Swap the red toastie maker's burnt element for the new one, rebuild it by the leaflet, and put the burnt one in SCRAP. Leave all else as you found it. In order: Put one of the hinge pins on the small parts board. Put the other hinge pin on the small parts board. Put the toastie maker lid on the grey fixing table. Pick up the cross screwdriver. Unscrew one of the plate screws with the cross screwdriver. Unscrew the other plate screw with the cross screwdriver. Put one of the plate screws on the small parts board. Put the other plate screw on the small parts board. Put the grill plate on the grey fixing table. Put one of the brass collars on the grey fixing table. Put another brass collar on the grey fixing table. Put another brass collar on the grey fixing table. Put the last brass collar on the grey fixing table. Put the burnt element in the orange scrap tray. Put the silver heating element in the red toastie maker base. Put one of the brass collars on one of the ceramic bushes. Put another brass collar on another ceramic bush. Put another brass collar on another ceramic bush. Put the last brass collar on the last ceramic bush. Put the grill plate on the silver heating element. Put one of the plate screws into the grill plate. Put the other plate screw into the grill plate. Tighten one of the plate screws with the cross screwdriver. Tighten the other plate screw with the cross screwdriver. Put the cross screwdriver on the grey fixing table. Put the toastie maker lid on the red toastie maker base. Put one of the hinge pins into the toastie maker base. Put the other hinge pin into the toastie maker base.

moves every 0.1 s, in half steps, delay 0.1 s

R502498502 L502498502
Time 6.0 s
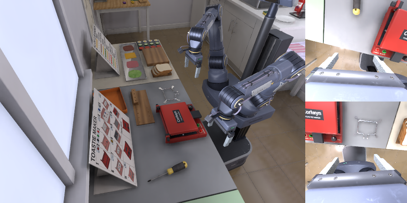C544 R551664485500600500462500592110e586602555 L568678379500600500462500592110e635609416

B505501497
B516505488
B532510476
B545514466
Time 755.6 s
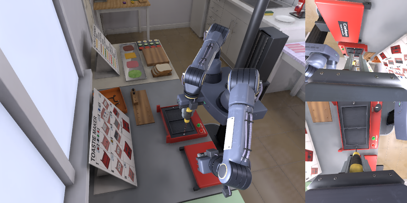C544 R535670401499600502597500526029e571600469 L544673349485571569402500479018e573601378

R502498502500444500500
R502498502500416500500
R501498504500406500500
R502498502500404500500
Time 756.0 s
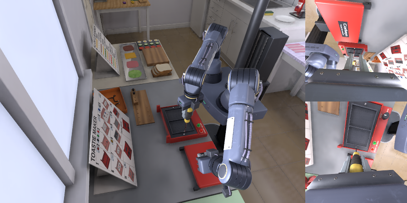C544 R535670400498600502578500563029e569599471 L544673349485571569402500479018e573601378

R502498502500404500500
R501498504500404500500
R500498502500402498500
R502498502500406500500
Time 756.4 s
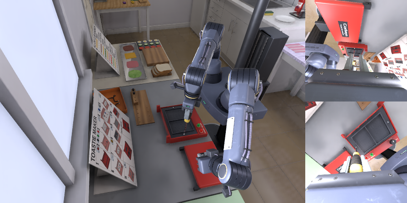C544 R535670401498600500520500598029e565598473 L544673349485571569402500479018e573601378

R502500502500404500500
R504498503500404500500
R502498502500402500500
R502498502500404500500
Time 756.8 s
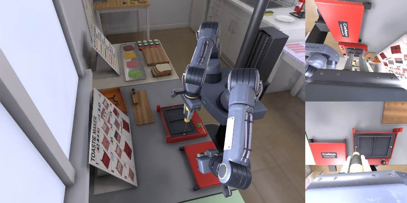C544 R535670401498600499453500589029e561598475 L544673349485571569402500479018e573601378

R502498502500406500500
R504498503500404500500
R504498503500402500500
R503498505500402500500
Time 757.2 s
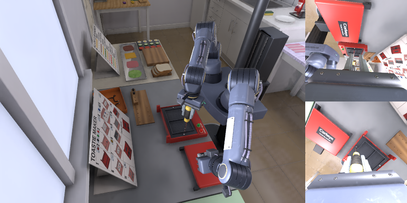C544 R536670401499600498408500540029e556598476 L544673349485571569402500479018e573601378

R501498504500404500500
R502498502500406500500
R502498502500406500500
R502498502500402500500
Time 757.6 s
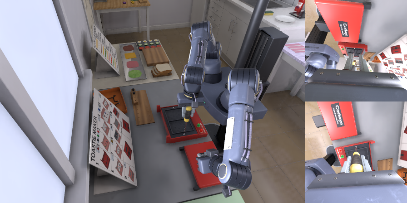C544 R535670401501600498404500473029e552600478 L544673349485571569402500479018e573601378

R502498502500404500500
R502498502500404500500
R502498502500402500500
R502498502500404500500
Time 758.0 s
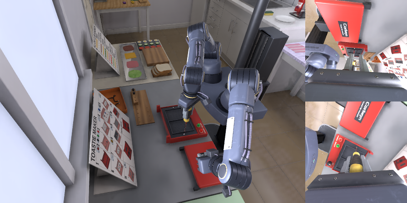C544 R535670401501600499442500419029e548602478 L544673349485571569402500479018e573601378

R502498502500402500500
R501498506498402500500
R501498504500404500500
R502498502500424500500
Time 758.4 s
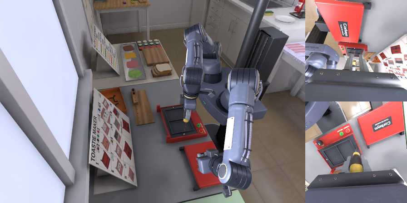C544 R535670401502600500507500400029e545604478 L544673349485571569402500479018e573601378

R502500502500460500500
hold
hold
hold
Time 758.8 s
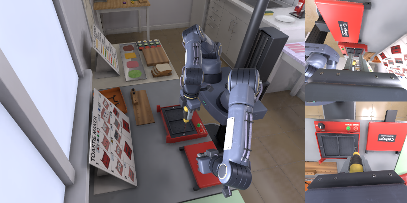C544 R535670401502600501533500405029e544605478 L544673349485571569402500479018e573601378

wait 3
R502498502
hold
R502498500
hold
R502498502
hold
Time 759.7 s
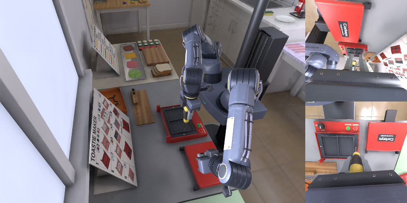C544 R535670401502600501532500405029e545605478 L544673349485571569402500479018e573601378

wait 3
R502502502
R501504504
R501506504
R500504502
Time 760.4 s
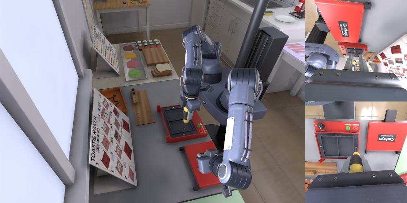C544 R535671401502600501532500405029e544605478 L544673349485571569402500479018e573601378

R502504502
hold
hold
hold
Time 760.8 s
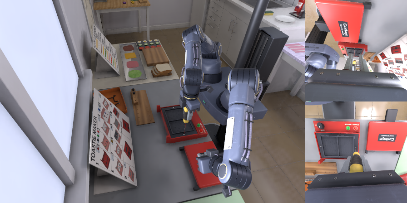C544 R535671401502600501532500405029e544605478 L544673349485571569402500479018e573601378

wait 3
R502506502
hold
hold
R502508502
R502508502500512500500
R502508502500536500500
R502506502500554500500
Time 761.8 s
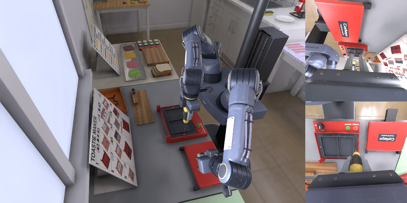C544 R535672401502600501527500404029e545605478 L544673349485571569402500479018e573601378

R502506502500560500500
R502506502500562500500
R502508502500562500500
R504508503500560502500
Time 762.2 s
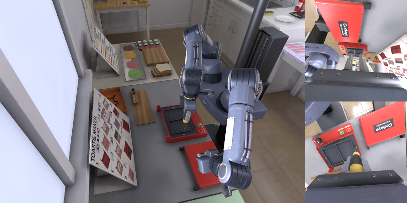C544 R535672401502600500485500401029e546604478 L544673349485571569402500479018e573601378

R504508503500562502500
R502508502500562500500
R502508502500562500500
R501508504500562500500
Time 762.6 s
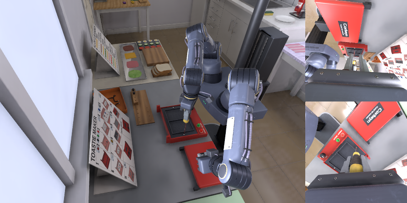C544 R535672401502600499445500417029e549602478 L544673349485571569402500479018e573601378

R501508504500562500500
R501506504500562500500
R501506504500562500500
R501508504500564500500
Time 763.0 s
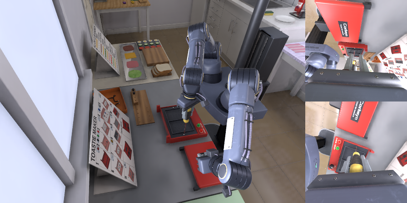C544 R535672401501600498415500448029e551600478 L544673349485571569402500479018e573601378

R501508504500562500500
R502508502502562500500
R502508500502562500500
R501508504500562500500
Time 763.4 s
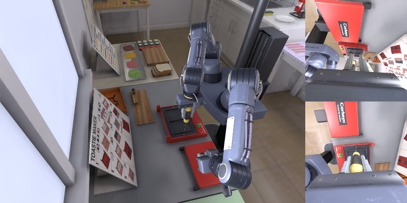C544 R535672401501600498401500489029e554600477 L544673349485571569402500479018e573601378

R503508505500562502500
R501508504500562500500
R502508500502562500500
R501508504500562500500
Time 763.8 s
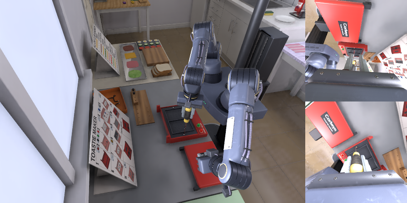C544 R535672401500600498405500531029e557599476 L544673349485571569402500479018e573601378

R501508504500562500500
R501508504500562500500
R502508502502562500500
R501508504500564500500
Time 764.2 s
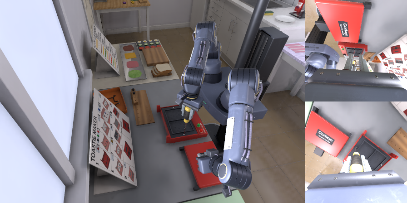C544 R535672401499600499427500568029e559598475 L544673349485571569402500479018e573601378

R501508504500564500500
R501508504500562500500
R502508502502562500500
R501508504500560500500
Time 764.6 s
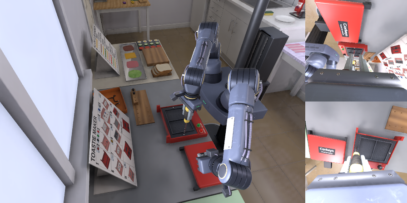C544 R535672401499600499463500593029e562598474 L544673349485571569402500479018e573601378

R503508505500562502500
R503508505500562502500
R502508502502564500500
R501508504500562500500
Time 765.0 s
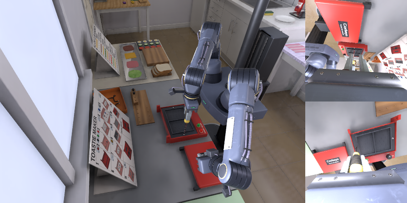C544 R535672401498600500505500600029e565598472 L544673349485571569402500479018e573601378

R501510504500564500500
R501508504500562500500
R502508502502562500500
R502508502502562500500
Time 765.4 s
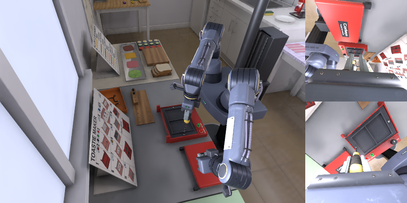C544 R535672401499600500547500588029e567599471 L544673349485571569402500479018e573601378

R505508505500562502500
R505508505500562502500
R501508504500562500500
R499508504500564498500
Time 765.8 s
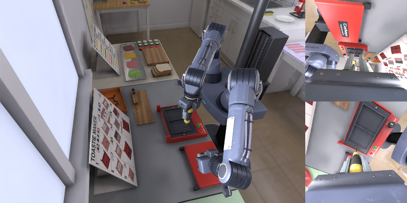C544 R535672401498600501579501561029e570599470 L544673349485571569402500479018e573601378

R503508505500562500500
R506502503502546502500
R504498503502520500500
R499496504500500498500
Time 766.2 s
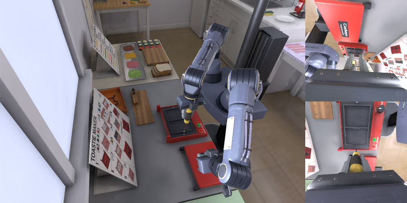C544 R535672401499600502596501529029e571600469 L544673349485571569402500479018e573601378

R503496505500492500500
R503494505500492500500
hold
R499494504
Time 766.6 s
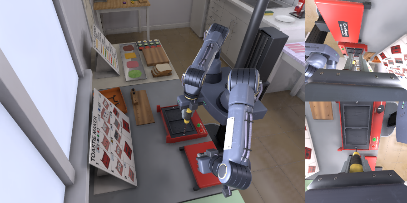C544 R535671401499600502595500533029e571599469 L544673349485571569402500479018e573601379

R500494502
R502494502
hold
hold
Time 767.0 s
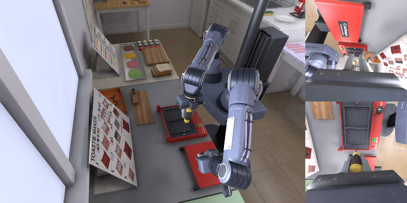C544 R535671401500600502595500533029e571599469 L544673349485571569402500479018e573601379

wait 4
R501498504
R501498504500480500500
R502498502500444500500
R502498500500416500500
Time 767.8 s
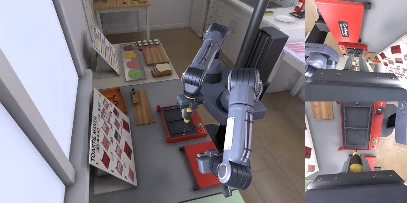C544 R535670401499600502591500542029e570599470 L544673349485571569402500479018e573601378

R500498502500406500500
R502498502500404500500
R502498502500404500500
R502498502500404500500
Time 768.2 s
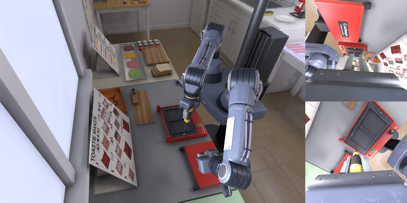C544 R535670401498600501545500589029e566598472 L544673349485571569402500479018e573601378

R502498502500406500500
R501498506498404500500
R501498504498404500500
R502496502500404500500
